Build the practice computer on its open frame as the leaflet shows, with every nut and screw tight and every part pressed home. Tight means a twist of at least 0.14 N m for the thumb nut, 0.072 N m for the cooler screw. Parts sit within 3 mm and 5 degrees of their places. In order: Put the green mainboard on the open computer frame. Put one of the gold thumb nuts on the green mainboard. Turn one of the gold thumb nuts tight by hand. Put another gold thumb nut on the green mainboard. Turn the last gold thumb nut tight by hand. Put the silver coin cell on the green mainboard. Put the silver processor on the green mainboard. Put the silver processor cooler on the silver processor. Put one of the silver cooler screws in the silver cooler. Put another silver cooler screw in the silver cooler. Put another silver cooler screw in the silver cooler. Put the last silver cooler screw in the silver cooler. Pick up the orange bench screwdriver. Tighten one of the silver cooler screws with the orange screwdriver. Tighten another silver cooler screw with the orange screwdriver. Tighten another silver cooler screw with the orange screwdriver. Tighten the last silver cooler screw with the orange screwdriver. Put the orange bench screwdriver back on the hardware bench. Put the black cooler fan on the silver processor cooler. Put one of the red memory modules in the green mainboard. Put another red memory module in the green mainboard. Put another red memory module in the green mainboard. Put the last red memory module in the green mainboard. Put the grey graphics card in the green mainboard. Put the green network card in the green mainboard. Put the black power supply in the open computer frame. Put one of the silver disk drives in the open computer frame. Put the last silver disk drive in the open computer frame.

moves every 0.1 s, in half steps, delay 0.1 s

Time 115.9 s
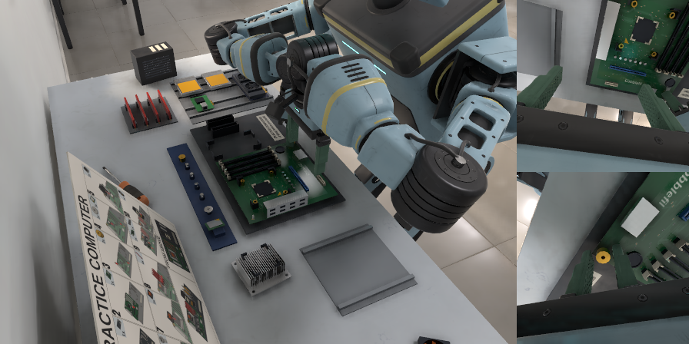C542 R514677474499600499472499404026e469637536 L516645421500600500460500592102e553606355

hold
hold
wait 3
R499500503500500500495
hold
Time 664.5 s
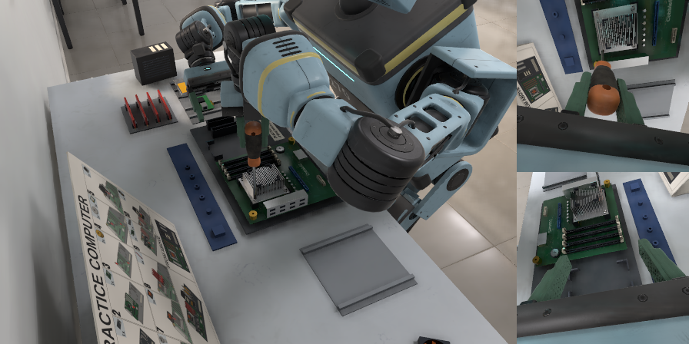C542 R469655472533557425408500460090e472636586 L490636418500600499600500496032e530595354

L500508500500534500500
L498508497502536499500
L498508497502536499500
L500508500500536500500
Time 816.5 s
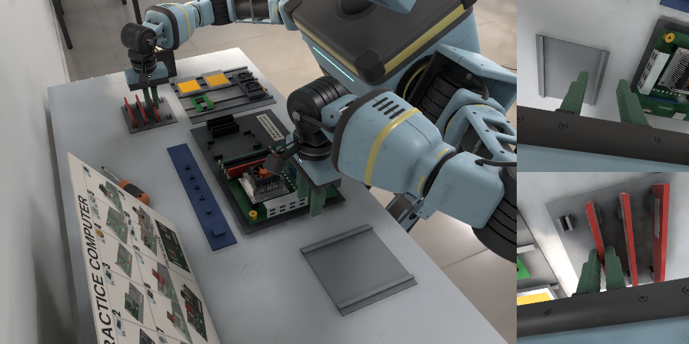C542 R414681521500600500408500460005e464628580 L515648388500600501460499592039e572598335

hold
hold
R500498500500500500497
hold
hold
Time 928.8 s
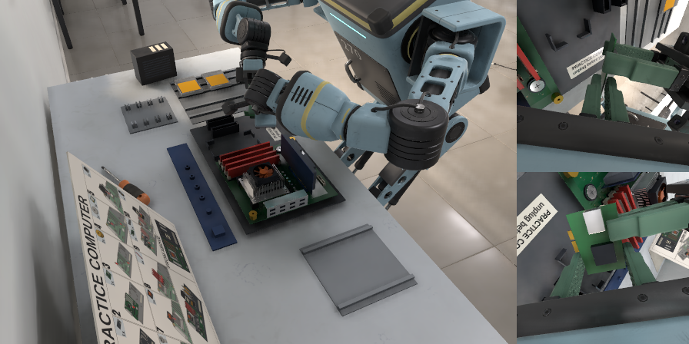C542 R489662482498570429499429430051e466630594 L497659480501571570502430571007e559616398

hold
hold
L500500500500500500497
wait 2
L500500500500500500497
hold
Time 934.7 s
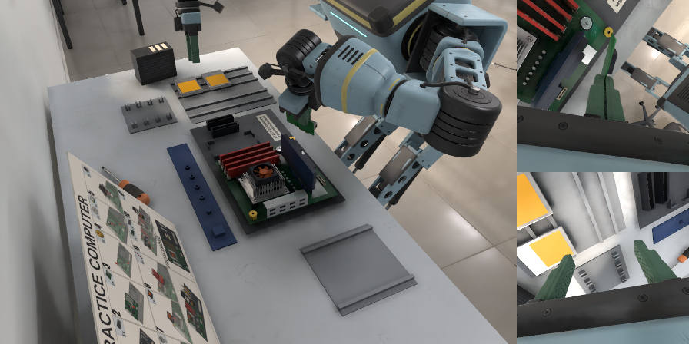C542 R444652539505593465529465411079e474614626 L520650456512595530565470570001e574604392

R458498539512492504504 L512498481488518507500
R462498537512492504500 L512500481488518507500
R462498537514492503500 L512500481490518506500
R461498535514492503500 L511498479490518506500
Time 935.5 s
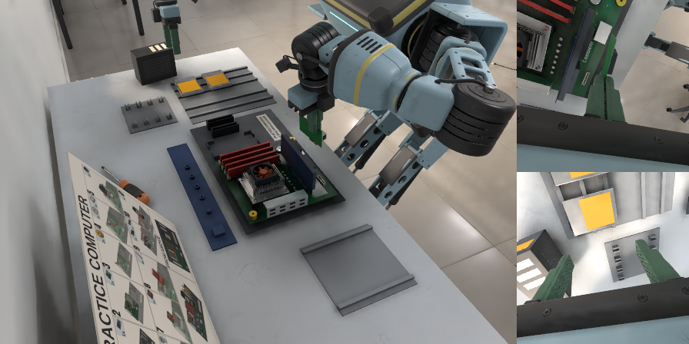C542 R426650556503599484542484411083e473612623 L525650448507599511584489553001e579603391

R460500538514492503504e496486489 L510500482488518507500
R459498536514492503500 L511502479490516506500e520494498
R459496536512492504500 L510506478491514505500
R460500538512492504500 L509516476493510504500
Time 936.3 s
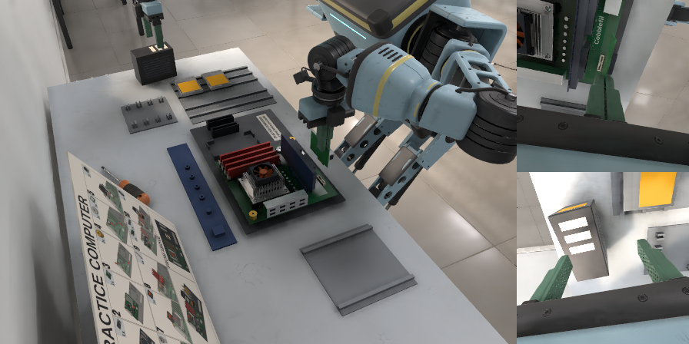C542 R410652572500600499551499414090e471610619 L529657437501600500592499540001e588607389

R480516521501500502495 L503532486
R484514517 L503526493
R488512514 L502522499
R494508509e501492502 L502516499
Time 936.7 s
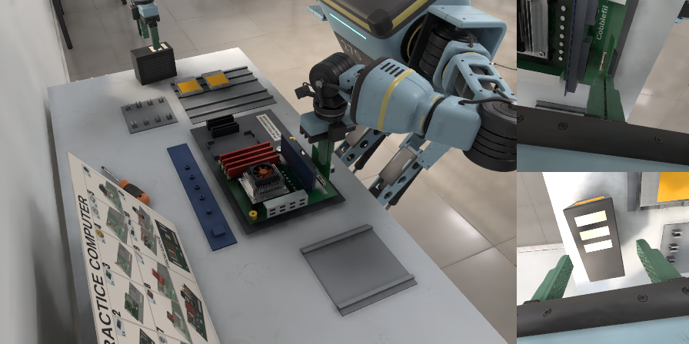C542 R406655577500600499551499414085e471611619 L529663436501600500591499540001e590610389

R497504507 L500510500
L500506500
hold
hold
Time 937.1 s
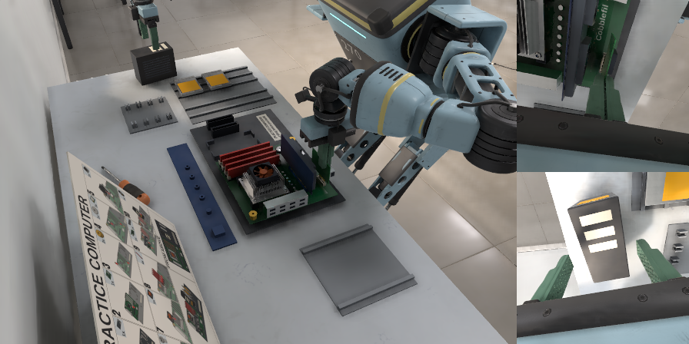C542 R406656577500600499551499414085e471610619 L529665435501600500591499540001e590610389

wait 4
L500502500501502502500
hold
L498502501
hold
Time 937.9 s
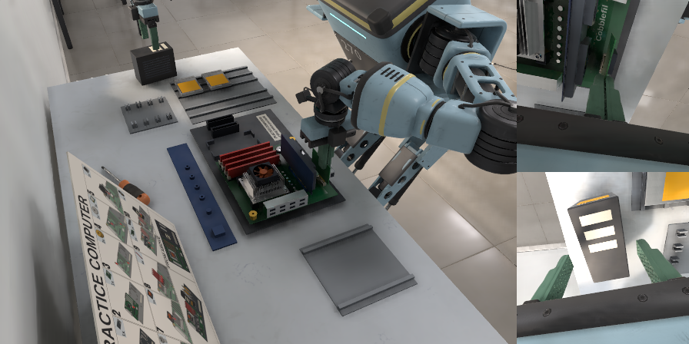C542 R406656577500600499551499414085e471610619 L529665436500600501592500540001e591610389

hold
L500500500498500501500
hold
hold
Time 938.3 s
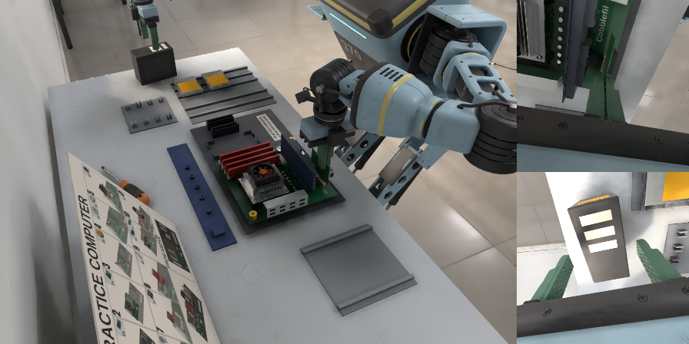C542 R406656577500600499551499414085e471610619 L529666436500600500592500540001e591610389

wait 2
L500500500502500499500
L500502500
hold
L500502500
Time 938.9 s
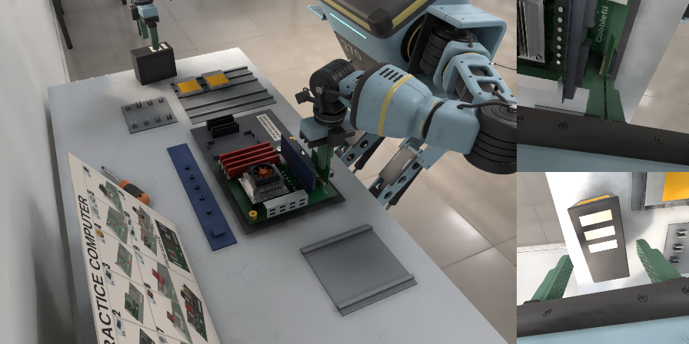C542 R406656577500600499551499414085e471610619 L529666436500600501592500540001e591611389

L500502500
L500504500
hold
L500502500
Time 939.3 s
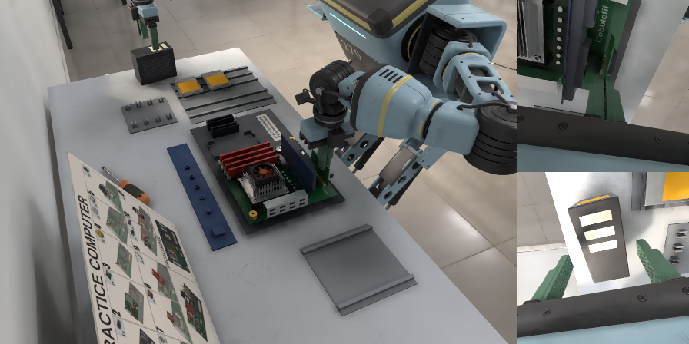C542 R406656577500600499551499414085e471610619 L529666436500600500592500540001e591611389

L500502500
L501502502
L500502500
L500504500
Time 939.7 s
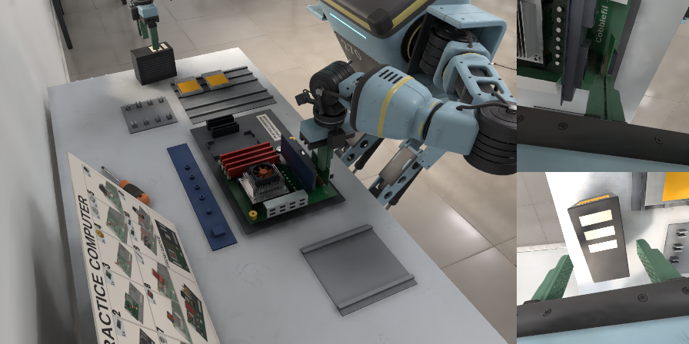C542 R406656577500600499551499414085e471610619 L529667436500600500592500540001e591611389

hold
L500502500
L500504500
L499506503
hold
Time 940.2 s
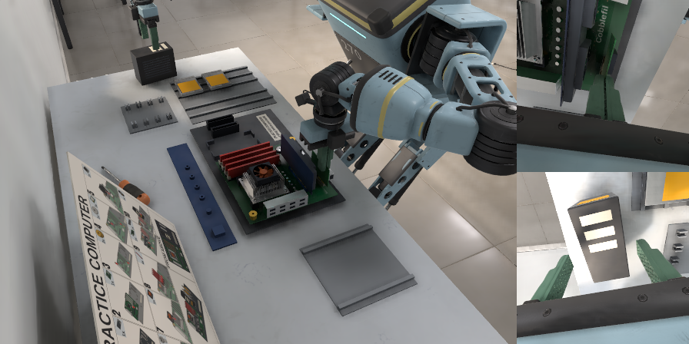C542 R406656577500600499551500414085e471610619 L529667436500600500592500540001e591611389

L499506503
L499508503
hold
L498500501
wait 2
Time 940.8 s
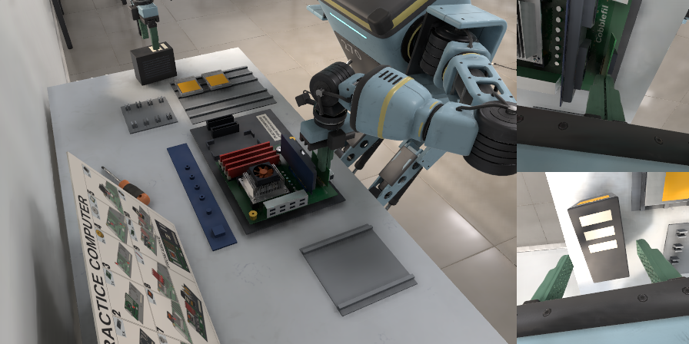C542 R406656577500600499551500414085e471610619 L529667436501600500592499540001e590611389

hold
hold
hold
hold
L499502503
L498504501
hold
L498506501
hold
L498508501
L498510501
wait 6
L500508500
L498506501
L498504501
L498502501
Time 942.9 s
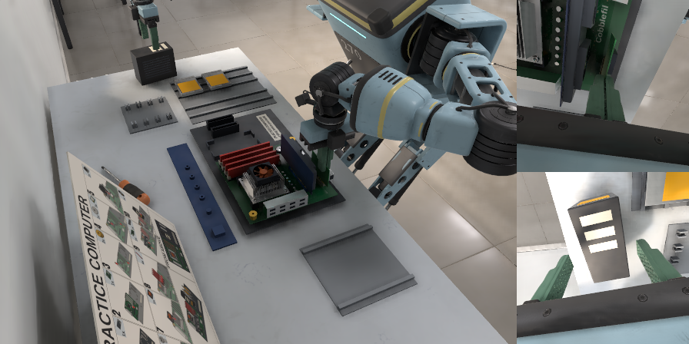C542 R406656577500600499551499414085e471610619 L529667436500600500592500540001e590611389

L498500501
L498498501
L498496501
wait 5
L498498501500500500514
L498498501500500500511
L498500501
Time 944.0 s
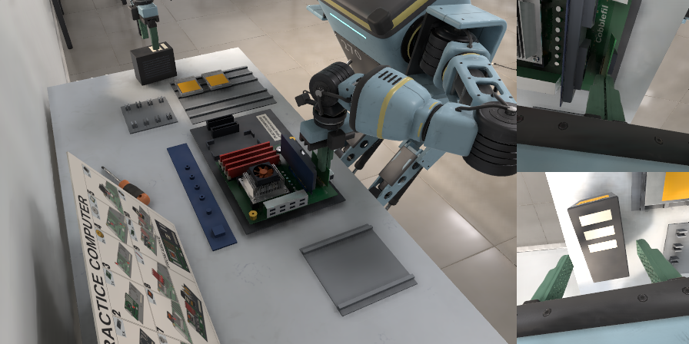C542 R406656577500600499551499414085e471610619 L529667436500600500592500540012e590611389

hold
L502502499
L502502499
hold
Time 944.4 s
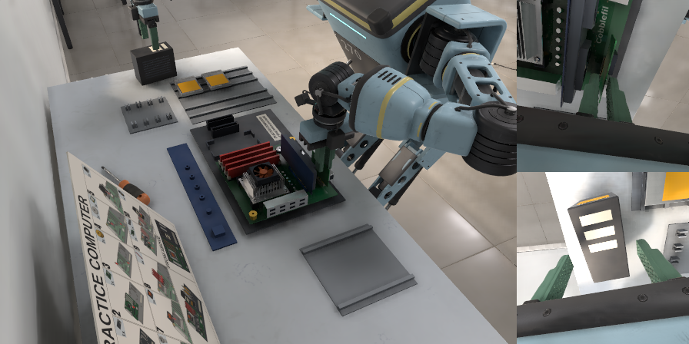C542 R406656577500600499551499414085e471610619 L529667436500600500592499540012e590611389

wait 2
R500502500 L500496500
R500506500 L500490500500500500504
R500510500 L500482500
R500512500500500500503 L500476500
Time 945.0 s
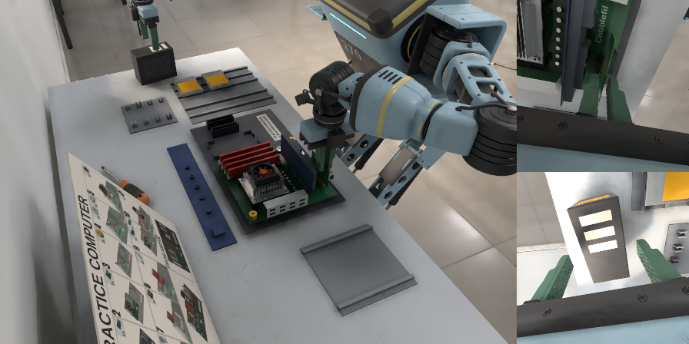C542 R406657577500600499551499414085e471610619 L529666436500600500592499540016e590611389

R500516500 L502470499
R498520501502500499495 L502464496500498500504
R498522501 L508464493500494500500
R497524499 L513466490500490500509
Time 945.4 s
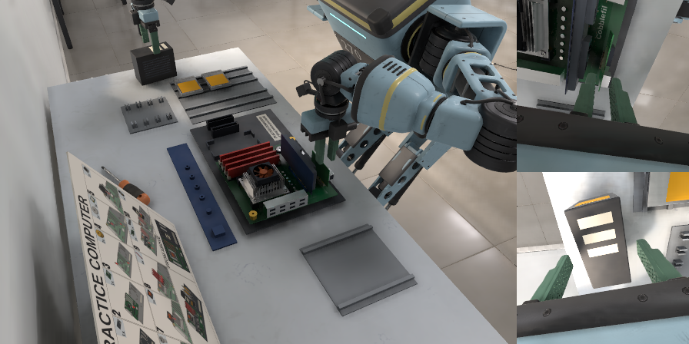C542 R406660577500600500551500414082e471612619 L530659435500600500591500541020e592609389

R500524500 L521472485500488500500
R500522500500502500500 L526474482500486500509
R500522500 L527476479499482498500
R500522500500500500496 L529478478499482498508
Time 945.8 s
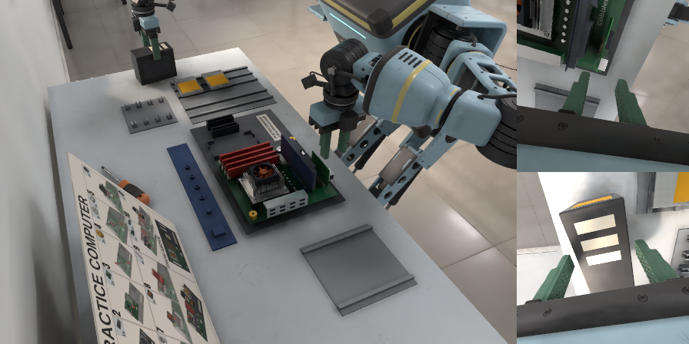C542 R406665577500600500550500414082e471614619 L534653432500600500587500550038e599608388

R500524500 L529478478500482500500
R502522499500500500496 L528476481500484500508
R502522499 L528476481500484500500
R499520498 L526478482502486499505
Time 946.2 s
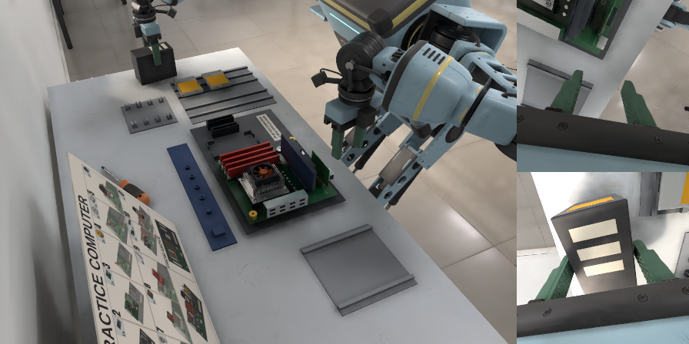C542 R406670577500600500551500414077e471616619 L541647427500600500579500561054e607608389

R500518500 L520482483499488498500
R500514500 L515486486499490498500
R500510500 L511490491500492500500
R500506500 L506494494500494500500
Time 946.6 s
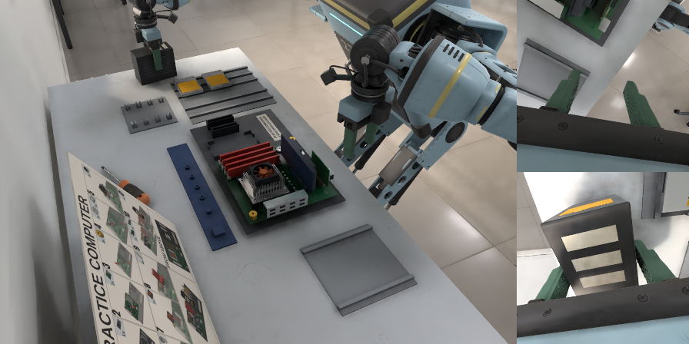C542 R406674577500600500551500414077e471617619 L545644424501600500574499568059e611609389

R502504499 L503498498
L502500499500500500504
hold
L500500500500500500497
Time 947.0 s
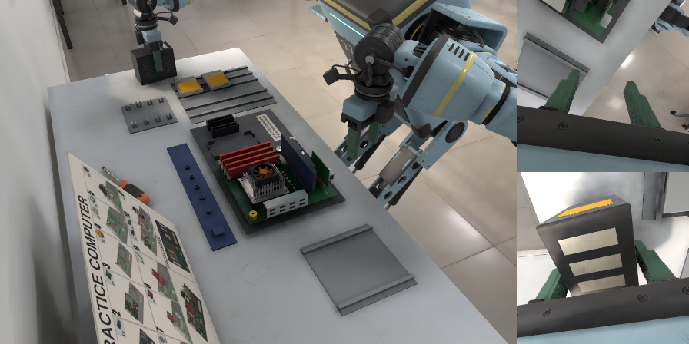C542 R406675577500600500551500414077e471618619 L545643423500600500572499569063e612609390

hold
hold
R498500501500500500473
hold
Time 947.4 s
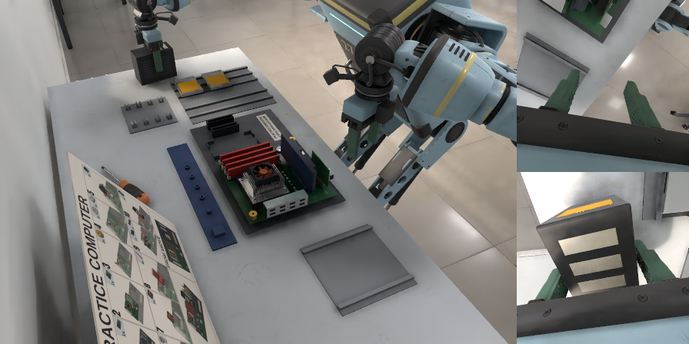C542 R406675577500600500551500414076e471618619 L545643423501600500572499569060e612609390

hold
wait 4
R502498499
R502494499
R500490500
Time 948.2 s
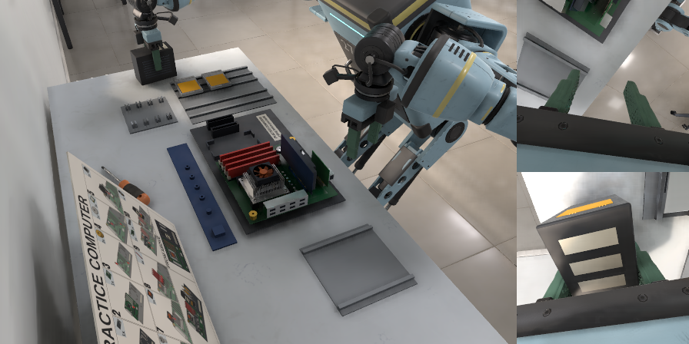C542 R406675577500600500551500414064e471618619 L545643423501600500572499569060e612609390

R500486500
R500482500
R499480498
R499482498
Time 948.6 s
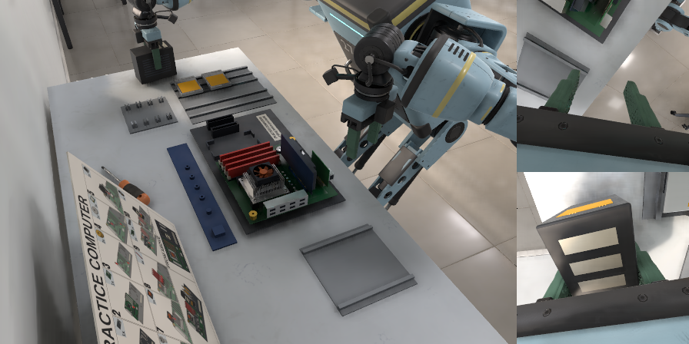C542 R406673577500600500551500414064e471617619 L545643423501600500572499569060e612609390

R499476498
R500476500
R502482499
R502488499
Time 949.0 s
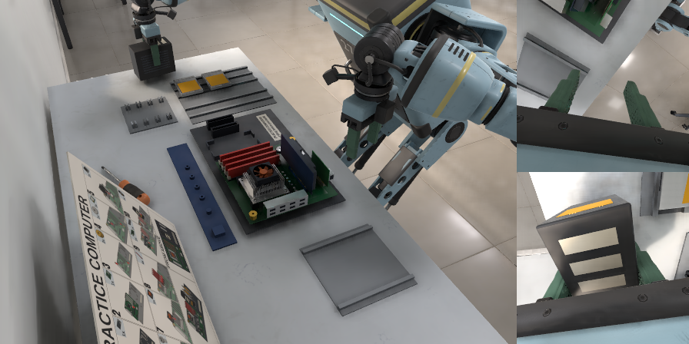C542 R406670577500600500551500414064e471616619 L545643423501600500572499569060e612609390

R500488500
R500488500
hold
hold
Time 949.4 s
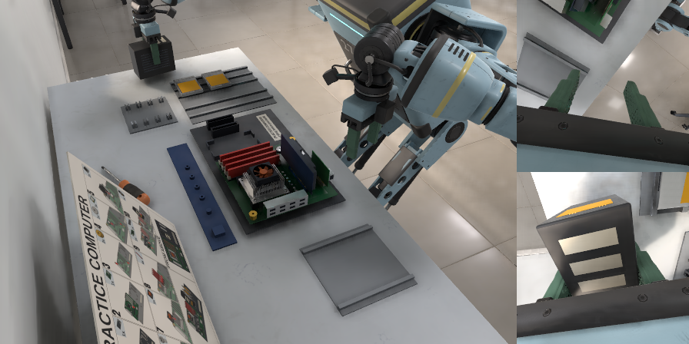C542 R406669577500600500551500414064e471615619 L545643423501600500572499569060e612609390

R502494499
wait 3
R502492499
R503490498
R507484496
R509482492
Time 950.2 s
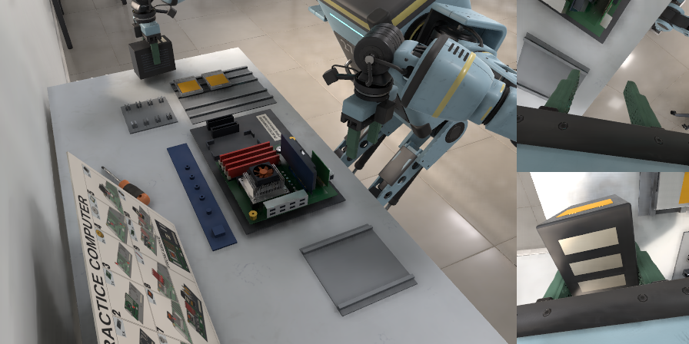C542 R406669577500600500551500414064e471615619 L545643423501600500572499569060e612609390

R511478491
R513474490
R513470487
R514472485
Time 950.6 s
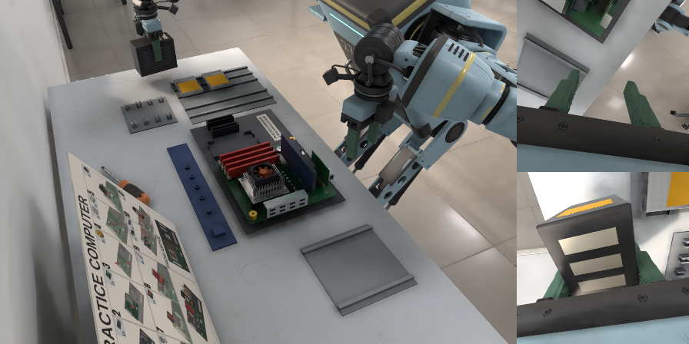C542 R409664574500600500551500414064e471614620 L545643423501600500572499569060e612609390

R518474480
R521476473
R523482465
R527490460500502500500
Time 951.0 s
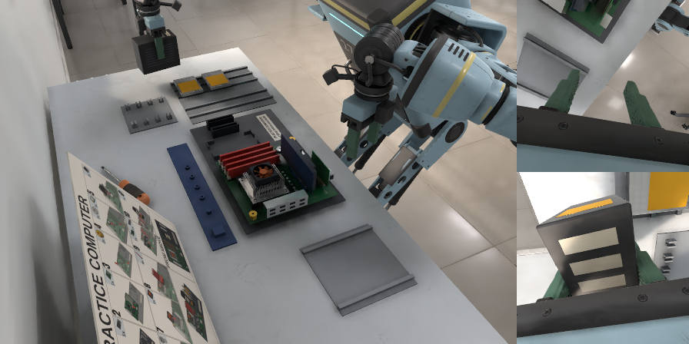C542 R413661569500600500551500414064e471612619 L545643423501600500572499569060e612609390

R530494456e497494490
R531494455 Le501494502
R532492457
R534492456498502501500
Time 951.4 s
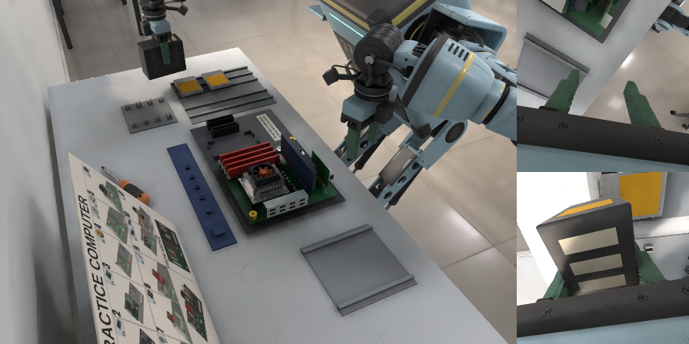C542 R419661559500600500550500413064e470611617 L545643423501600500572499569060e612608390

R534498456
R530496454
R531494455499502498500
R531492455
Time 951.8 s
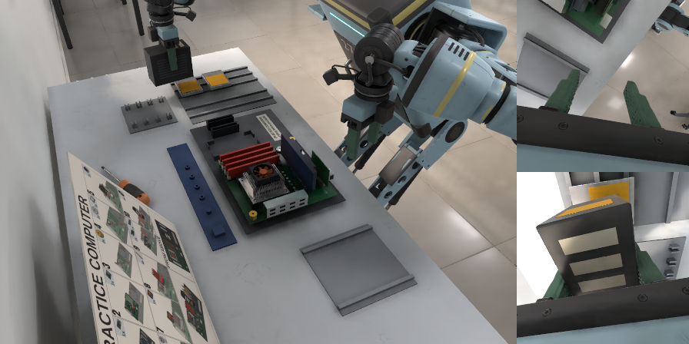C542 R426661549500600500548500412064e469612613 L545643423501600500572499569060e612608390

R533492454
R535492453
R533492454500502500500
R530492456
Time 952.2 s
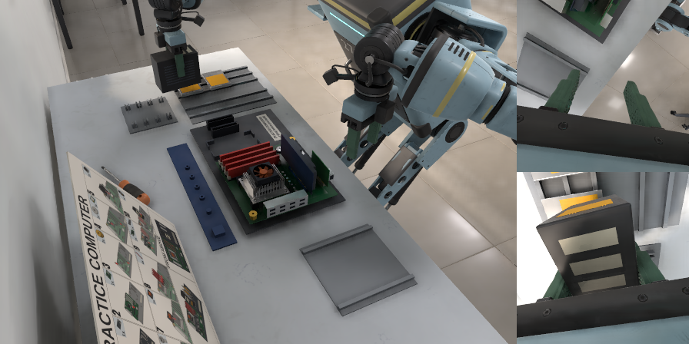C542 R433661539500600500547499412064e467612608 L545643423501600500572499569060e612608390

R530492456
R531492455
R531492455500502500500
R532494457e496492470
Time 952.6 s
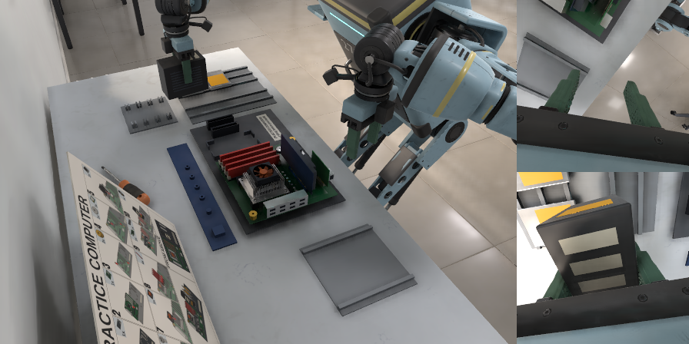C542 R439661529501600500546499411064e466612601 L545643423501600500572499569060e612608390

R532494457498502501500
R531492455
R530492456
R530494456500502500500
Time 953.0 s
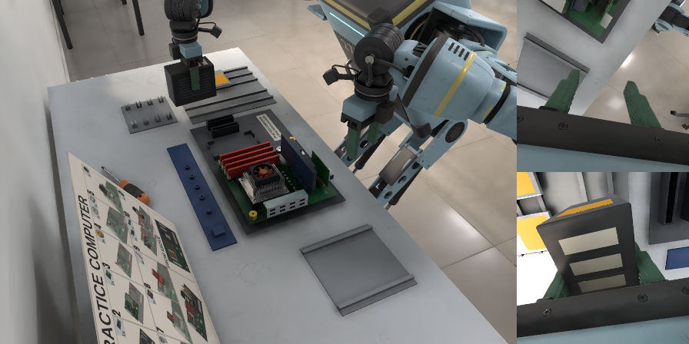C542 R446661519500600499545499411064e465611594 L545643423501600500572499569060e612608390

R530494456
R528494457
R530494456500502500500
R534494456
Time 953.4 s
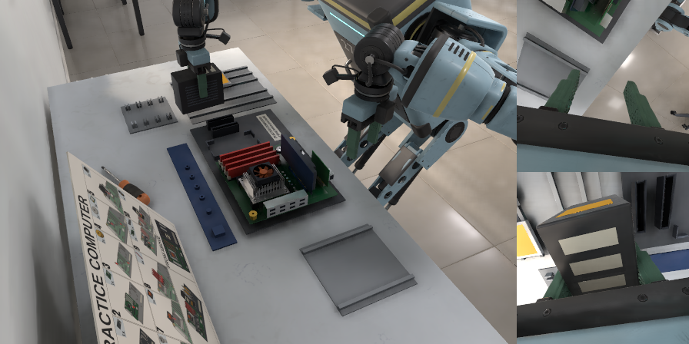C542 R452661510500600499544499410064e465611586 L545643423501600500572499569060e612608390

R533494454
R531494455e504490460
R530494456498502501500
R532492457
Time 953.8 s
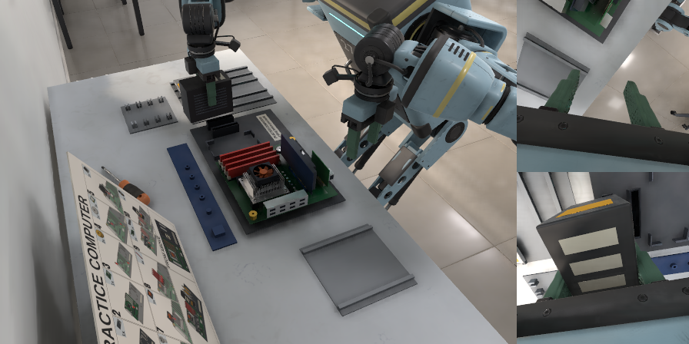C542 R459661500500600499543499410064e465610577 L545643423501600500572499569060e612609390

R531492455500502500500
R530494454
R529494455
R531494455498502501500
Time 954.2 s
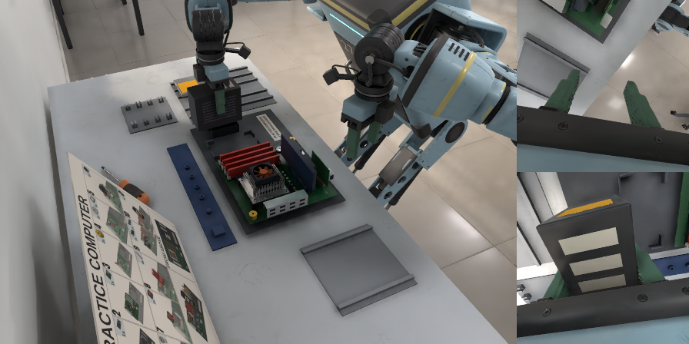C542 R465661489500600499542499409064e467610567 L545643423501600500572499569060e612608390

R531494458
R530494461
R527494463500502500500
R525494464
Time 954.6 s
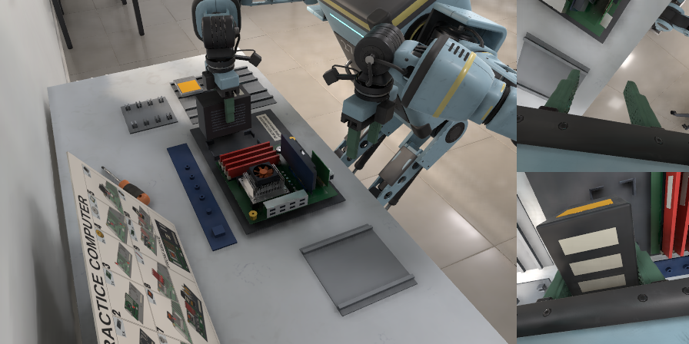C542 R472661480500600499541499409064e470610558 L545643423501600500572499569060e612608390

R519500474
R514506485
R508512493
R505514497
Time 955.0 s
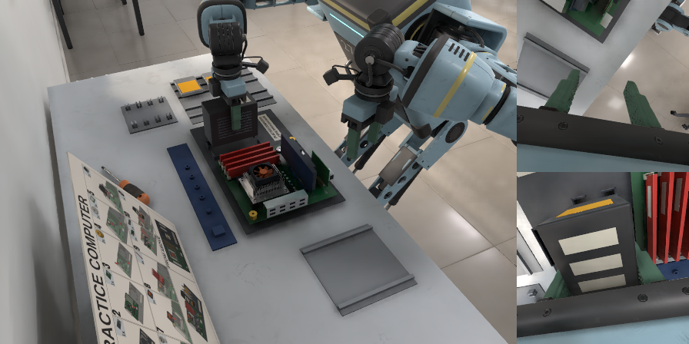C542 R475663476500600499541499409064e472611554 L545643423501600500572499569060e612609390

R503512501
R503508501
R500504500
R500500500
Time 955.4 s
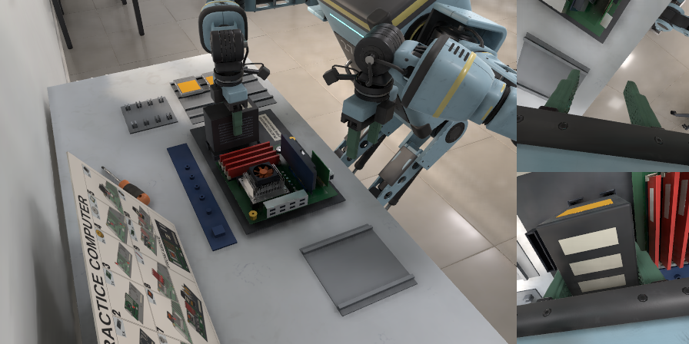C542 R475667476500600499541499409064e472613553 L545643423501600500572499569060e612609390

hold
hold
R501494502
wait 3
R500496500
hold
